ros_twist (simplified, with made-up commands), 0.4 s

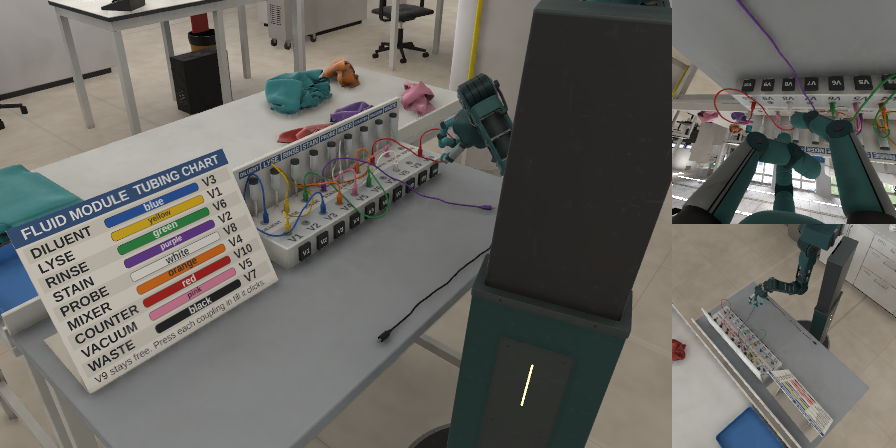R 317 295 1055, 36 55 -75, -63 74 24, 27, tips 0 29 107, 16 9 152, -16 9 152. Base. Camera -898 16 1625, 76 36 -54, 43 -90 0

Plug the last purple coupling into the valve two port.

twist: {linear: {x: 0.038, y: -0.059, z: -0.058}, angular: {x: -0.69, y: -0.18, z: 0.07}}
gripper: {position: 0.027}
thumb: {thumb_x: 0.000, thumb_y: 0.000, thumb_z: 0.000}
index: {index_x: 0.000, index_y: 0.000, index_z: 0.000}
middle: {middle_x: 0.000, middle_y: 0.000, middle_z: 0.000}
cmd_vel: {linear: {x: 0.000, y: 0.000}, angular: {z: 0.000}}
